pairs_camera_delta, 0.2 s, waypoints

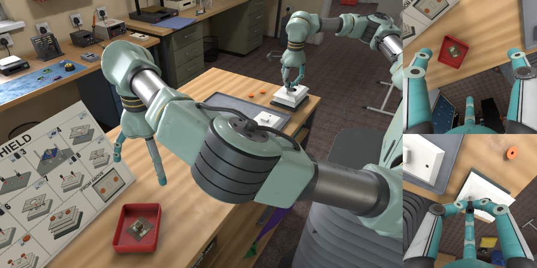R 367 -212 1105, 5 78 63, 64 -51 58, 11, tips 0 -14 146, 12 7 146, -11 6 146. L -123 57 635, 5 78 62, 54 -54 64, 142, tips 0 82 147, 71 -41 147, -71 -41 147. Base. Camera 655, -5 -78 -62

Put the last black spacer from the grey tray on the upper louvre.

R: position x=+0 y=+0 z=+0 grip=-11 thumb thumb_x=+0 thumb_y=+5 thumb_z=-2 index index_x=-7 index_y=-4 index_z=-4 middle middle_x=+7 middle_y=-2 middle_z=-4 | L: position x=+0 y=+0 z=+0 rotation rx=+0.1 ry=+0.0 rz=+0.0 | base forward=+0 left=+0 turn_left=+0.0
